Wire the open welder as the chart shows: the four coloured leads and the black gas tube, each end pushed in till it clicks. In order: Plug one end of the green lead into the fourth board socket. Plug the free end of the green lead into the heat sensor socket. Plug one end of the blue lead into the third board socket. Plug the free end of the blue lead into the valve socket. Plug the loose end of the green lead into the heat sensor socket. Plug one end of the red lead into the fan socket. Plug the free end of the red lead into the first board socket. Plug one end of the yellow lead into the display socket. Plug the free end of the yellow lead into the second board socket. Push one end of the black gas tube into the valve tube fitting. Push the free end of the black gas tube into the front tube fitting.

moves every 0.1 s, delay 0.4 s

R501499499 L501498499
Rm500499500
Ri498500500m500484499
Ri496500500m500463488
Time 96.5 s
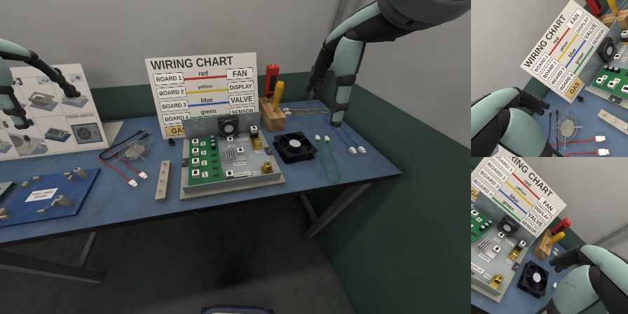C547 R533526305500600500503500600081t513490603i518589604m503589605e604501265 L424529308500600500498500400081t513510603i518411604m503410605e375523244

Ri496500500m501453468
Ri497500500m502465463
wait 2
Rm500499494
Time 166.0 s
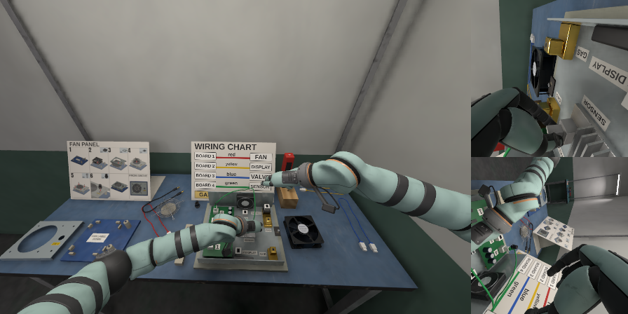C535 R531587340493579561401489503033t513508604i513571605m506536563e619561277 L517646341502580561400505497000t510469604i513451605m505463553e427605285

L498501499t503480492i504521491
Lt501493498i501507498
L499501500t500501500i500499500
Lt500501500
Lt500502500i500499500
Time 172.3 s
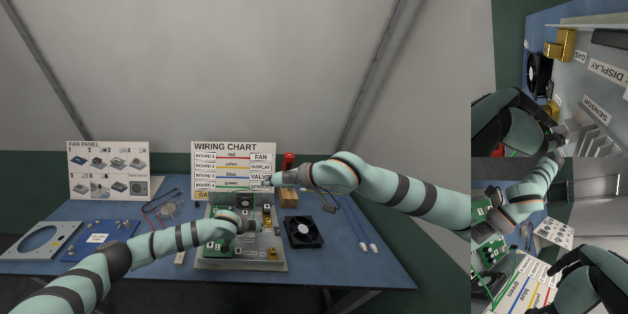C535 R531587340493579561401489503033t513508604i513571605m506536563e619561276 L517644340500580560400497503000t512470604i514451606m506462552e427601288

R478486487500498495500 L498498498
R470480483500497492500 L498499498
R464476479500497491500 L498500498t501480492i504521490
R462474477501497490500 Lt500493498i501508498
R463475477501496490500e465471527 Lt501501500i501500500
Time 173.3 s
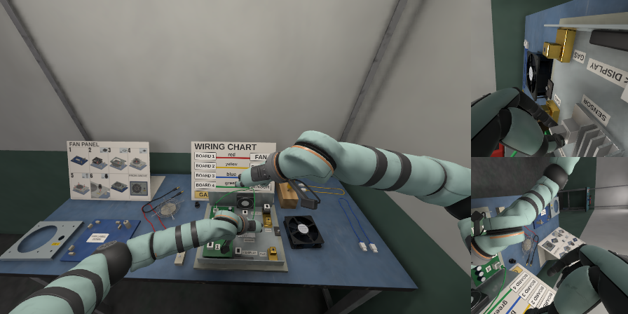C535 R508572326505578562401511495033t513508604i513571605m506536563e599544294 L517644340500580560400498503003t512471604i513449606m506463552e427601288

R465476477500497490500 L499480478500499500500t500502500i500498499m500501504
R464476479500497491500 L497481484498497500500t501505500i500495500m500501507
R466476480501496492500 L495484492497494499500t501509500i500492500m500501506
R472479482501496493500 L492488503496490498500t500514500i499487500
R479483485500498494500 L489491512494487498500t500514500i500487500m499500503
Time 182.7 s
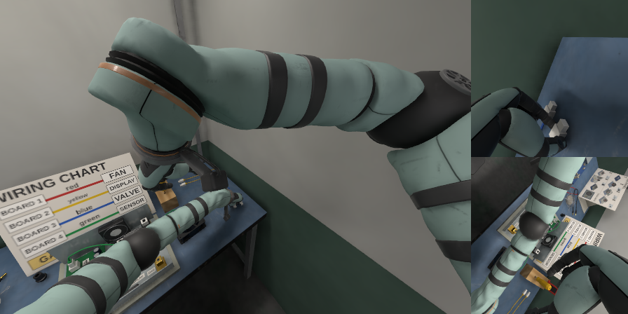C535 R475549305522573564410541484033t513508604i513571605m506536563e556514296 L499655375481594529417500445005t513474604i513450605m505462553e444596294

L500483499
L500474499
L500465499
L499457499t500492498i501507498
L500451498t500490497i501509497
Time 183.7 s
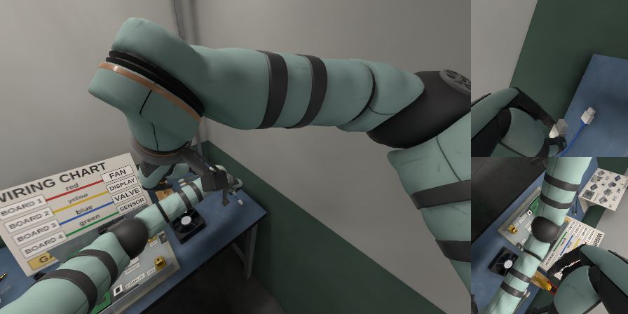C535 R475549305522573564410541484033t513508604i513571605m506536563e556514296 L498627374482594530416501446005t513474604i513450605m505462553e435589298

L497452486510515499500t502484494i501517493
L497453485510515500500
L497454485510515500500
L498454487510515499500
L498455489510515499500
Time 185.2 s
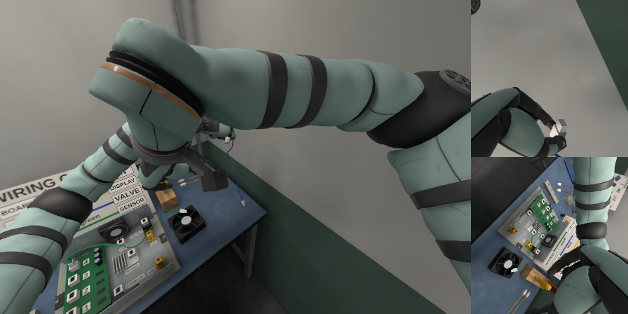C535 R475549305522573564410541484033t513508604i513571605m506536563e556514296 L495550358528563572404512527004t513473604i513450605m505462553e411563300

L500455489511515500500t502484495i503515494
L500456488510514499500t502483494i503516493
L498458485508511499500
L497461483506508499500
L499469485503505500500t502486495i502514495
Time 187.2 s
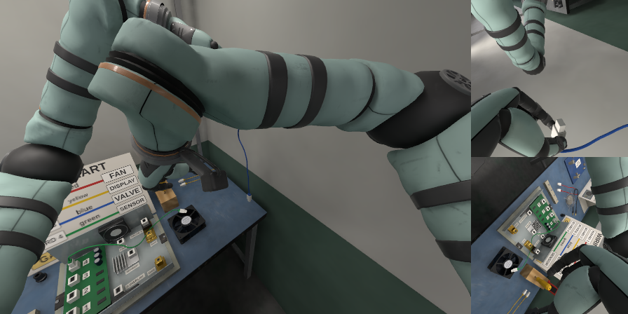C535 R475549305522573564410541484033t513508604i513571605m506536563e556514297 L496506343560541569424500565005t513474604i513450605m505462553e417541303

hold
hold
hold
hold
B499505505
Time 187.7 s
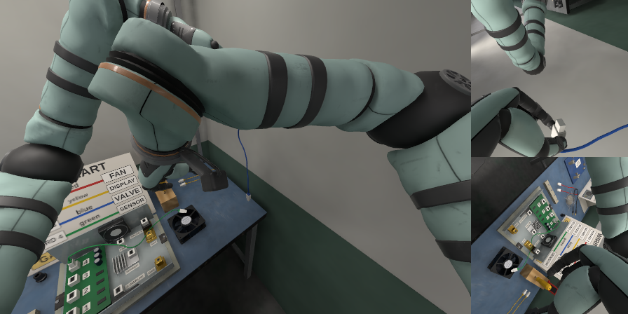C535 R475549305522573564410541484033t513508604i513571605m506536563e556514296 L496505343560542569424500565005t513474604i513450605m505462553e417541303

B496515518
B492528533
L490498496 B488540547
B485549558
Lt499493498 B483554565
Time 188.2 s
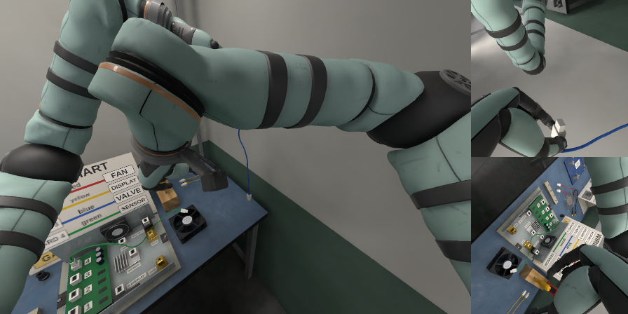C535 R475549305521574564410541483033t513508604i513571605m506536563e553514296 L496506342559542569424500565005t513474604i513450605m505462553e414541302

B482556567
L506498497501500500500 B482555566
B484550560
B487542550
B491531537
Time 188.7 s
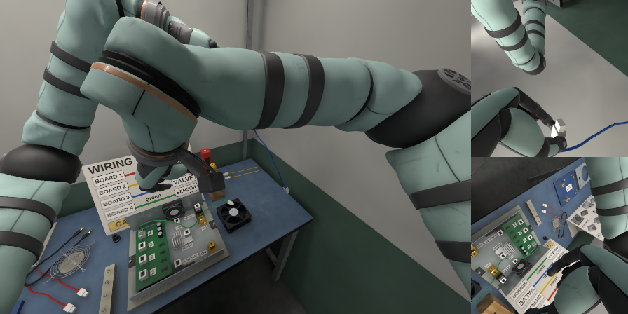C535 R476549304522573564411542484033t513508604i513571605m506536563e558513295 L496506342560541569424501565005t512474604i513450605m505462553e418541302

B495518522
hold
hold
hold
hold
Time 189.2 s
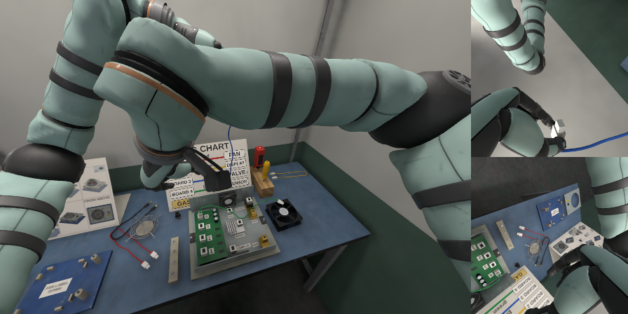C535 R477549305523573564411542484033t513508604i513571605m506536563e561514297 L498505343560540569424500565005t512474604i513450605m505462553e421541304

hold
hold
Lt501493499
hold
hold
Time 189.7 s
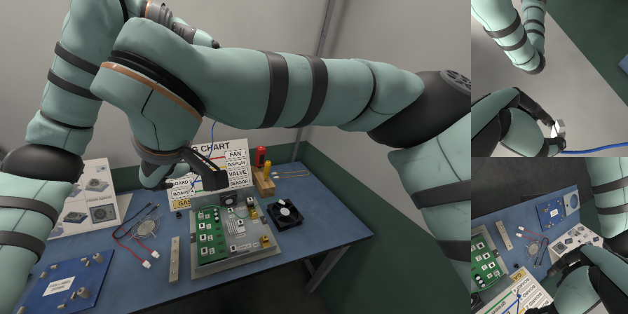C535 R475549305522573564410541484033t513508604i513571605m506536563e555514296 L496506342559541569424500565005t512474604i513450605m505462553e416541302

hold
hold
hold
hold
hold
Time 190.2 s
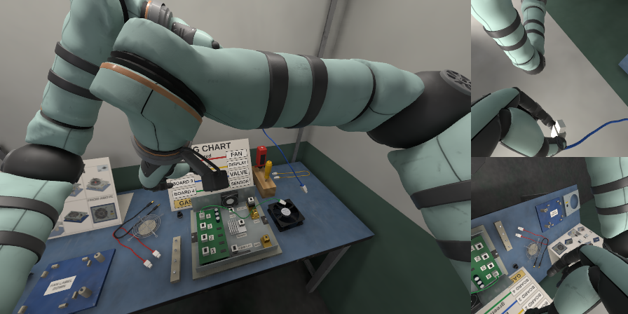C535 R475549305522573564410541484033t513508604i513571605m506536563e556514296 L497506343560541569424500565005t512474604i513450605m505462553e417541303

hold
hold
hold
hold
hold
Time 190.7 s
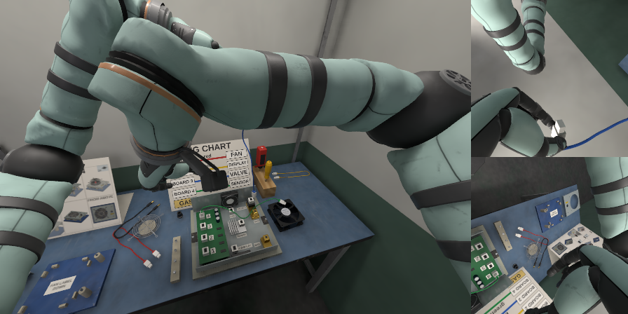C535 R475549305522573564410541484033t513508604i513571605m506536563e556514296 L497506343560541569424500565005t512474604i513450605m505462553e417541303

hold
hold
hold
hold
hold
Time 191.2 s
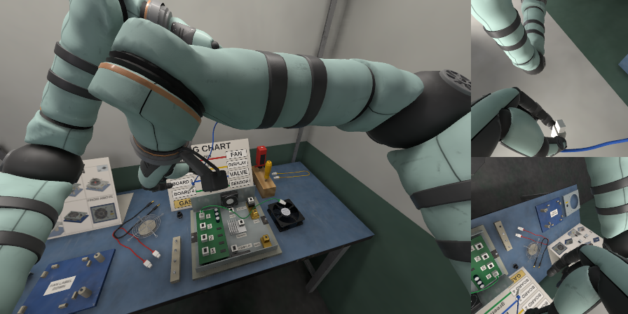C535 R475549305522573564410541484033t513508604i513571605m506536563e556514296 L497506343560541569424500565005t512474604i513450605m505462553e417541303

hold
hold
hold
hold
hold
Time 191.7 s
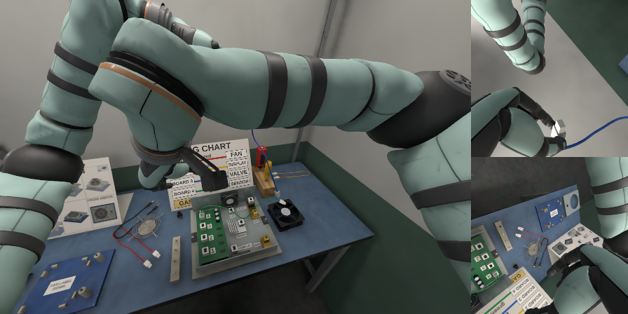C535 R475549305522573564410541484033t513508604i513571605m506536563e556514296 L497506343560541569424500565005t512474604i513450605m505462553e417541303

hold
hold
hold
hold
hold
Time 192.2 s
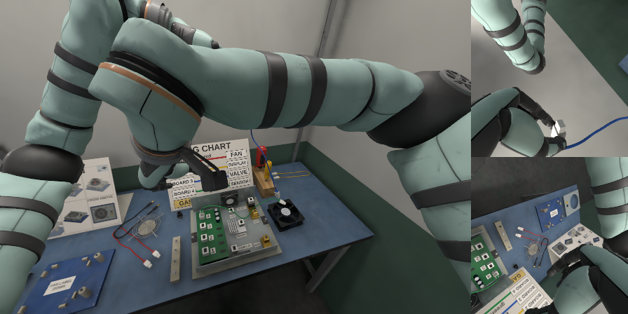C535 R475549305522573564410541484033t513508604i513571605m506536563e556514296 L497506343560541569424500565005t512474604i513450605m505462553e417541303

hold
Lt502493498
hold
hold
hold
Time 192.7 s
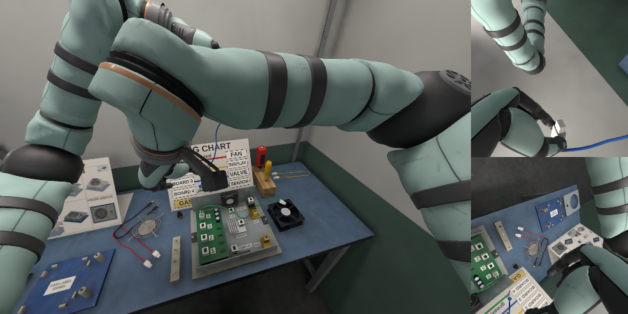C535 R475549305522573564410541484033t513508604i513571605m506536563e556514296 L497506343560541569424500565005t512474604i513450605m505462553e417541303

hold
hold
hold
hold
hold
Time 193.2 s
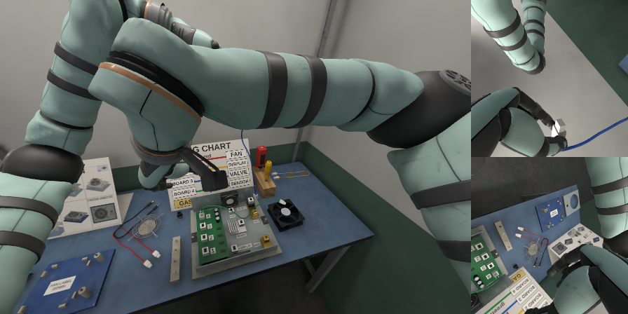C535 R475549305522573564410541484033t513508604i513571605m506536563e556514296 L497506343560541569424500565005t513474604i513450605m505462553e417541303

hold
hold
hold
R510505504500500502500
R519512511499499504500
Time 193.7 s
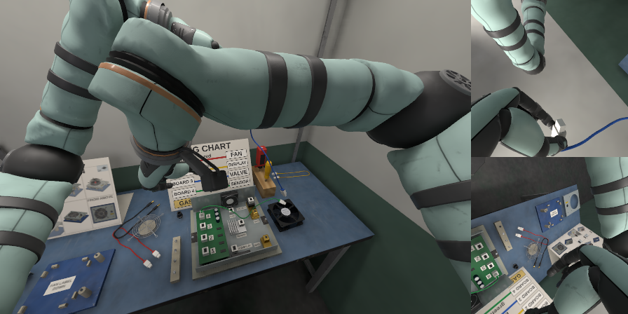C535 R475549305522573564410541484033t513508604i513571605m506536563e556514296 L497506343560541569424500565005t513474604i513450605m505462553e417541303

R528518517498499506500 Lt499493498
R535523520498499507500
R537524520498499507500
R536523519498499507500
R534522519497498507500
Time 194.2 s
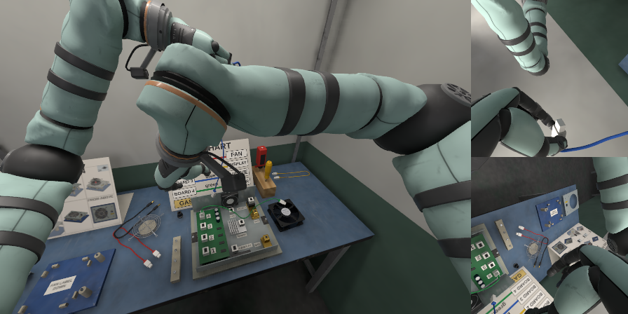C535 R482555310517575563408536482033t513508604i513571605m506536563e567521300 L497506343560541569424500565005t513474604i513450605m505462553e418541303

R532521519497499507500
R532522520498499507500
R534524520498499507500
R534524521498499507500
R534524521498499507500
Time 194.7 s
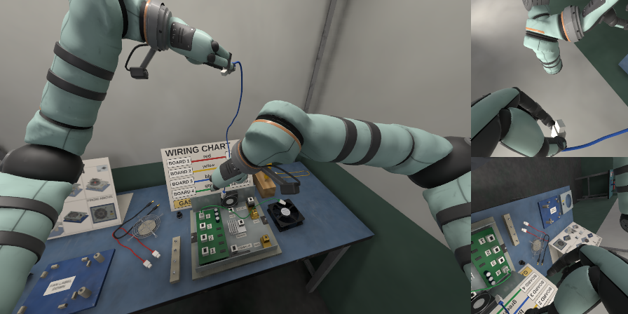C535 R501568321504580560405521478033t513508604i513571605m506536563e591540298 L496506342560541569424500565005t512474604i513450605m505462553e417541303

R534523521498499507500
R532522520498499507500
R527520516499499506500
R522515512499499504500
R512507506
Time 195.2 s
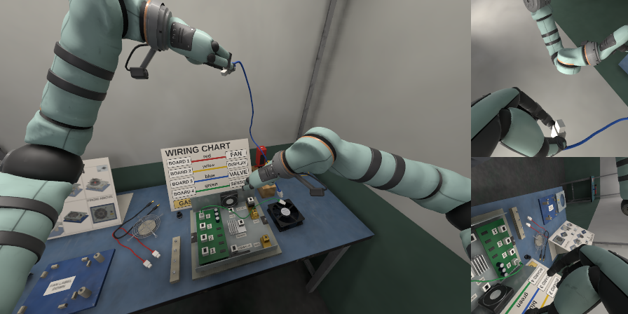C535 R519582334491582556403507475033t513508604i513571605m506536563e609556287 L496506342560541569424500565005t512474604i513450605m505462553e417541303

R503501501
hold
hold
hold
hold
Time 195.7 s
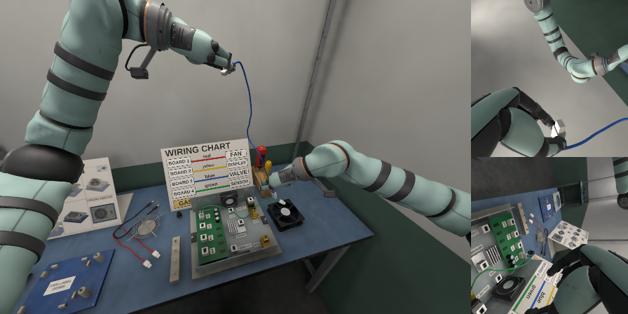C535 R528589340485583554404500474033t513508604i513571605m506536563e614562282 L496506342560541569424500565005t512474604i513450605m505462553e417541303

R498499498
hold
hold
hold
hold
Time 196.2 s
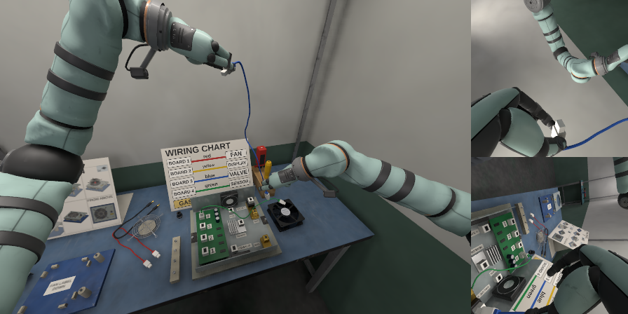C535 R528589340485583554404500474033t513508604i513571605m506536563e614562282 L497506343560541569424500565005t512474604i513450605m505462553e417541303

hold
hold
hold
hold
hold
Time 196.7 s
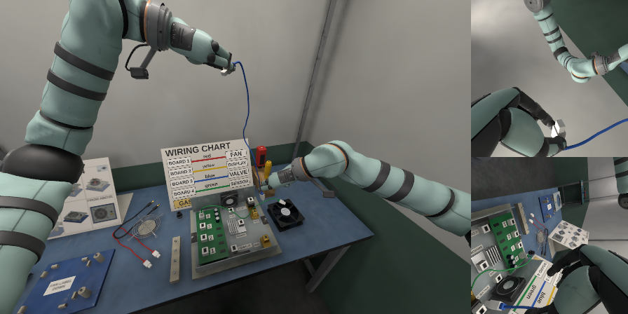C535 R528589339485583554404500474033t513508604i513571605m506536563e614562282 L497506342560541569424500565005t512474604i513450605m505462553e417541303

Lt501493498
hold
hold
hold
hold
